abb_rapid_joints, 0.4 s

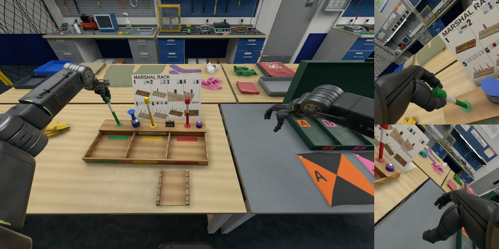R joints 108 74 -112 109 -110 54 -138, 536 -348 241, 0 0 -100, 100 1 0, 60, tips 12 3 104, 20 76 105, 5 75 105, -9 34 55, -18 32 50. L joints 83 41 -74 47 66 -59 21, 714 401 238, 1 1 -100, -98 -22 -1, 20, tips 12 -20 105, 20 -51 106, 5 -54 106, -9 -36 47, -18 -35 43. Torso joints 763. Base. Head 0 45. Camera 135 -1 636, 70 0 -71, 0 -100 0
T_ROB_R: MoveAbsJ [108.2,74.0,-112.1,108.8,-110.5,54.1,-138.2], vmax, fine, tool0;
T_ROB_R: g_MoveTo 60.1;
T_ROB_R: Set_thumb [12.4,2.8,104.1];
T_ROB_R: Set_index [20.0,75.6,105.1];
T_ROB_R: Set_middle [5.5,75.4,105.0];
T_ROB_R: Set_ring [-8.6,34.0,55.1];
T_ROB_R: Set_little [-18.2,32.4,50.4];
T_ROB_L: MoveAbsJ [82.9,40.9,-74.5,47.3,65.9,-58.6,21.0], vmax, fine, tool0;
T_ROB_L: g_MoveTo 20.2;
T_ROB_L: Set_thumb [12.4,-19.7,104.5];
T_ROB_L: Set_index [20.1,-50.6,105.5];
T_ROB_L: Set_middle [5.4,-54.4,105.8];
T_ROB_L: Set_ring [-8.6,-36.3,46.8];
T_ROB_L: Set_little [-18.5,-35.4,42.9];
Set_torso [763.0];
Set_base [0.0,0.0,0.0];
Set_head [0.0,45.0];

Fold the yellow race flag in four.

T_ROB_R: g_MoveTo 60.5;
T_ROB_R: Set_thumb [12.6,2.5,104.1];
T_ROB_R: Set_index [20.0,75.8,105.1];
T_ROB_R: Set_middle [5.4,75.6,105.0];
T_ROB_R: Set_ring [-8.7,33.8,55.2];
T_ROB_R: Set_little [-18.0,32.4,50.5];
T_ROB_L: g_MoveTo 32.1;
T_ROB_L: Set_thumb [12.3,-16.4,104.5];
T_ROB_L: Set_index [20.1,-60.7,105.5];
T_ROB_L: Set_middle [5.4,-61.1,105.9];
T_ROB_L: Set_ring [-8.6,-34.3,50.9];
T_ROB_L: Set_little [-18.0,-33.4,46.5];
